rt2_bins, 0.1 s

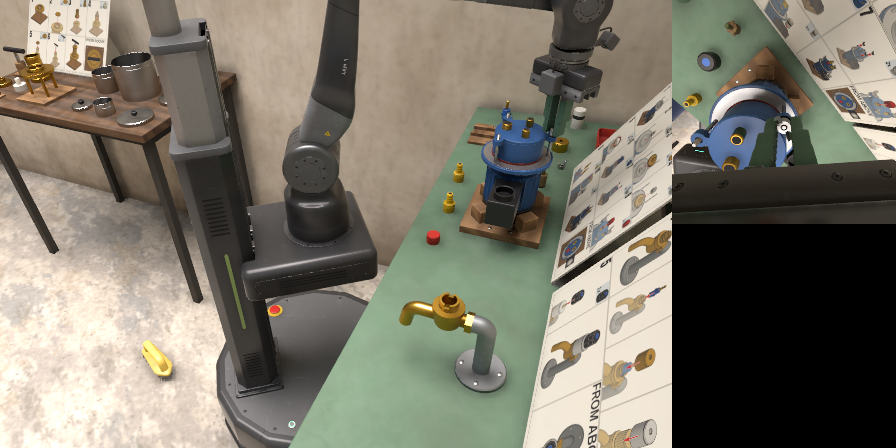R 497 -173 987, 0 0 -100, 31 -95 0, 14. Base. Camera -49 -948 1459, 12 78 -61, 98 -20 -6

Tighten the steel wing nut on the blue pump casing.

0 128 128 128 128 128 106 241 128 128 128
